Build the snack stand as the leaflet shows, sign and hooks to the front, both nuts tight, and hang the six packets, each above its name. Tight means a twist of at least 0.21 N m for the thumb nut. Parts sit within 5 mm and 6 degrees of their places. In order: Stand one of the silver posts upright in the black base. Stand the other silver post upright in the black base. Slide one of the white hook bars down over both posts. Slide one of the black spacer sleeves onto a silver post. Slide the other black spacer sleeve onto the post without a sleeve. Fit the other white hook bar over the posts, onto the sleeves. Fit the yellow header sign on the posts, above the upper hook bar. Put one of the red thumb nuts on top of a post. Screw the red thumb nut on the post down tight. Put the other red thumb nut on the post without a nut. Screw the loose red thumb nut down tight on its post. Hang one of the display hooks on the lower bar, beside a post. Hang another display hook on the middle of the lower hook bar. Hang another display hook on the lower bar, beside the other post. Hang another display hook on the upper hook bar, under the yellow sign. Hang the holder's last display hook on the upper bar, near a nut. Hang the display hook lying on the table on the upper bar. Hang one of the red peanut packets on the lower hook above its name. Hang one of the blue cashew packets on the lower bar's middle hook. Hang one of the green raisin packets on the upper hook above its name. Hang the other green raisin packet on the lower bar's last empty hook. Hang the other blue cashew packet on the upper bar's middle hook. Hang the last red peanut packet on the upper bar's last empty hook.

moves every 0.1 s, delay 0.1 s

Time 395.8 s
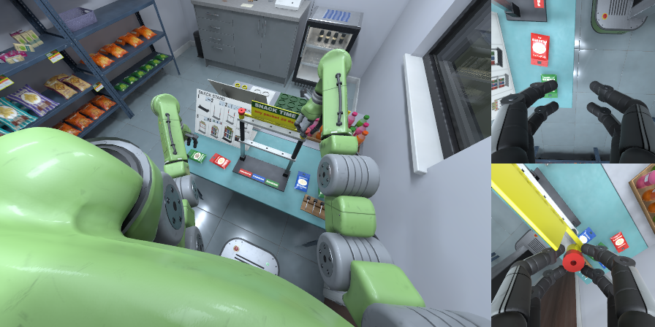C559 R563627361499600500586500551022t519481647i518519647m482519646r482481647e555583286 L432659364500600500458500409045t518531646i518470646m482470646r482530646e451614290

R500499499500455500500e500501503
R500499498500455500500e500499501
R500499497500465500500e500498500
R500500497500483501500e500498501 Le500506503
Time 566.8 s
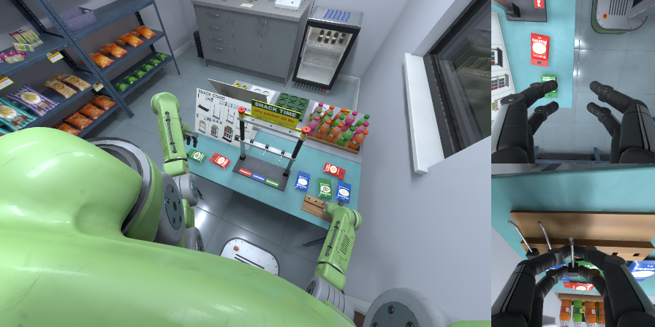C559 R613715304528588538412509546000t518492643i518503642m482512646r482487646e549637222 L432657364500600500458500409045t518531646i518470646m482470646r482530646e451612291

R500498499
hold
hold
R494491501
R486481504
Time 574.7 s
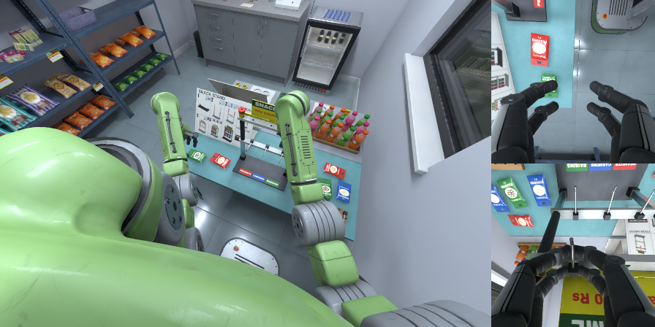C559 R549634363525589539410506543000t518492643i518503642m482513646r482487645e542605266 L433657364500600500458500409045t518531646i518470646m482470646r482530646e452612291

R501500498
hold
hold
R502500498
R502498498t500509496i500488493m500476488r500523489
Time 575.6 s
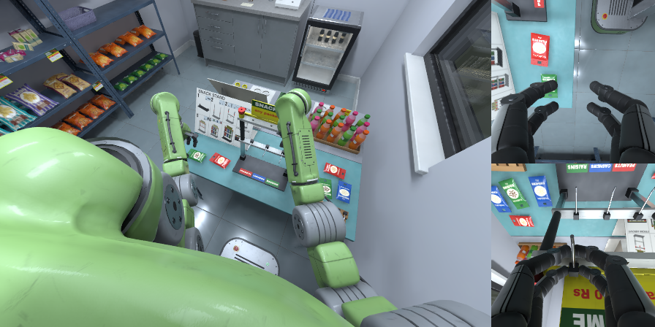C559 R548631361525589539410506543005t518488645i518509644m482515646r482485646e542604265 L433657364500600500458500409045t518531646i518470646m482470646r482530646e452612290

R495484486m500503500r500497500
R495487487m500501500r500499500
R496491490
R497492493
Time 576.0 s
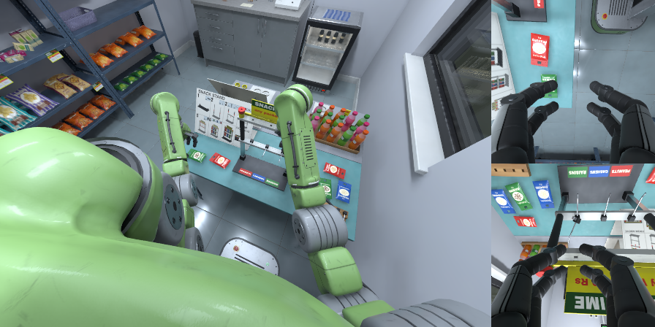C559 R546625357525589539410506544018t518483647i518517646m482518647r482482647e541603263 L432657364500600500458500409045t518531646i518470646m482470646r482530646e451612291

hold
hold
R501499498
hold
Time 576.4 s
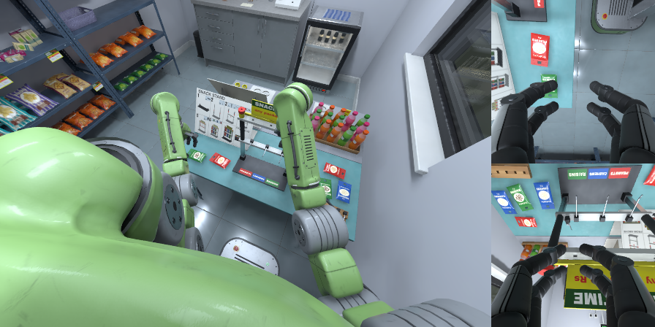C559 R545624356525589539410506544018t518483647i518517646m482518647r482482647e541602262 L433657364500600500458500409045t518531646i518470646m482470646r482530646e451612290

hold
hold
hold
R505500488t500498500i500502500m500501500r500499500
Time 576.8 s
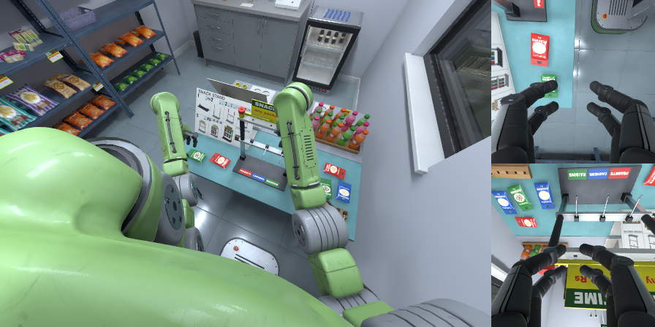C559 R545624356525589539410506544018t518483647i518517646m482518647r482482647e541602262 L432657364500600500458500409045t518531646i518470646m482470646r482530646e451612291

R510500476
R516501466e508514475 Le500499501
R520504461r500499500
R524511464
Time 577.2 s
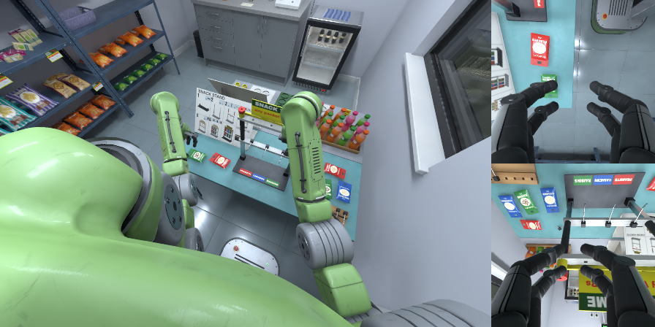C559 R550624346525589539410506543022t518481647i518519646m482519647r482482647e543605255 L433657364501600500458500409045t518531646i518470646m482470646r482530646e452611290

R527517469
R529523474
R531526476499500500500
R532530477
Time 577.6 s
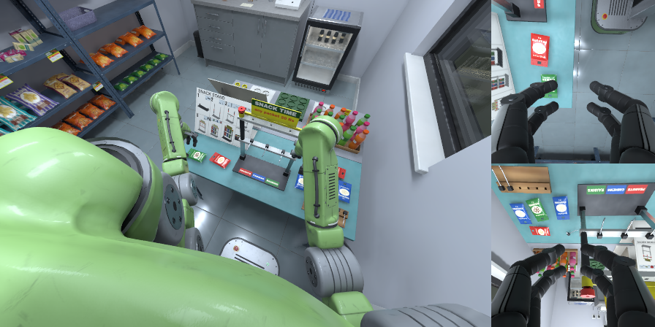C559 R560632334524589539410505543022t518481647i518519646m482519647r482481647e547612242 L432657364500600500458500409045t518531646i518470646m482470646r482530646e451611291

R531532478
R530533479
R530533479
R530534480
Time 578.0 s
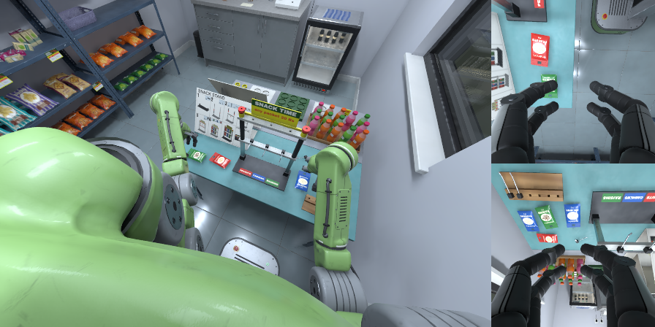C559 R573645325524589539410505543022t518481647i518519646m482519647r482481647e549619230 L432657364500600500458500409045t518531646i518470646m482470646r482530646e451611291

R530536482500501499500
R529536483
R528536483500501499500
R529537484
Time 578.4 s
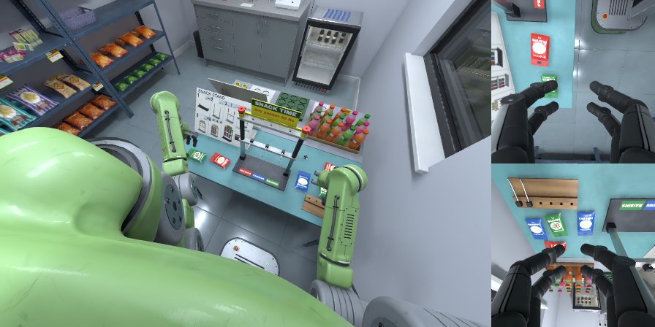C559 R586660317525589538410506544022t518481647i518519646m482519647r482481647e548624222 L432657364500600500458500409045t518531646i518470646m482470646r482530646e451611291

R529538484500501499500
R530538484
R530537484
R530535484501501499500
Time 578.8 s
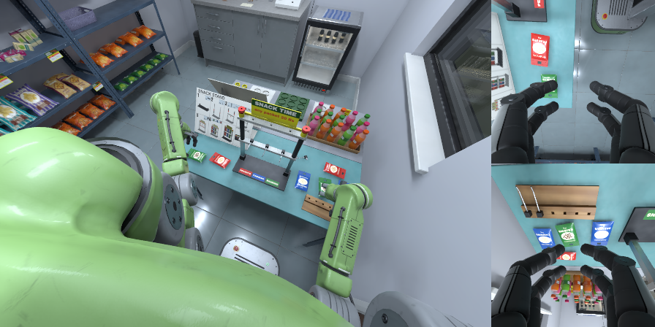C559 R598677310525589538411506544022t518481647i518519646m482519647r482481647e547629218 L432657364500600500458500409045t518531646i518470646m482470646r482530646e451611291

R529535484
R528535485500501498500
R527537486
R524540488
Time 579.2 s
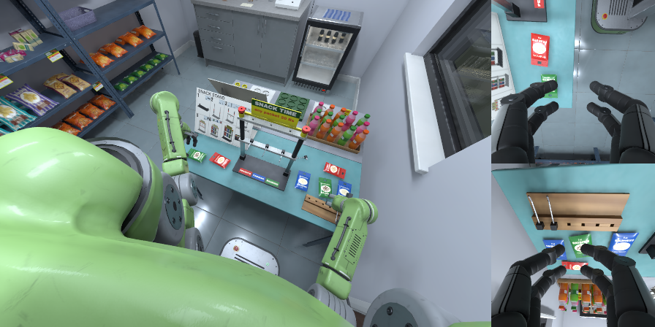C559 R610692304527589538411507545022t518481647i518519646m482519647r482481647e546632218 L432657364500600500458500409045t518531646i518470646m482470646r482530646e451611291

R521541490
R517538491
R514532493
R509525495
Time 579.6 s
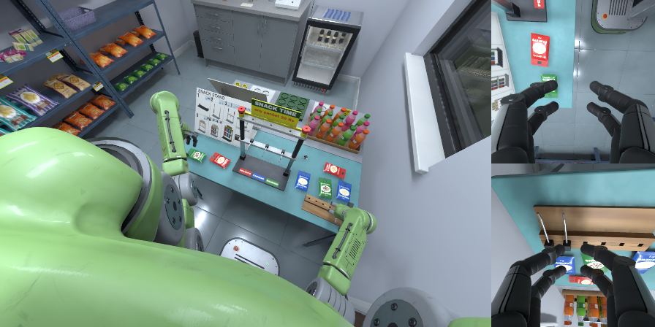C559 R618709300527589538411508545022t518481647i518519646m482519647r482481647e548636221 L432657364500600500458500409045t518531646i518470646m482470646r482530646e451611291

R506517497
R503508499
R501502499
hold
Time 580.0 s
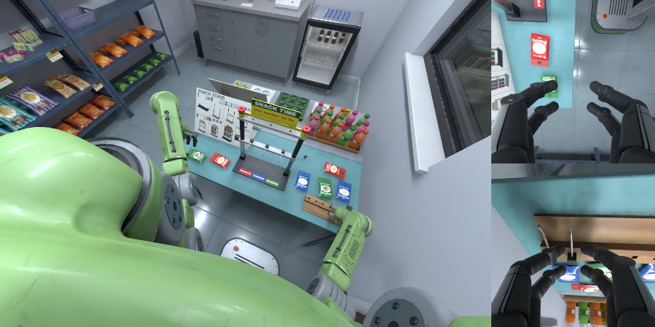C559 R620715299527589538411508545022t518481647i518519646m482519647r482481647e550637223 L432657364500600500458500409045t518531646i518470646m482470646r482530646e451611291

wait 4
R500500500
hold
hold
hold
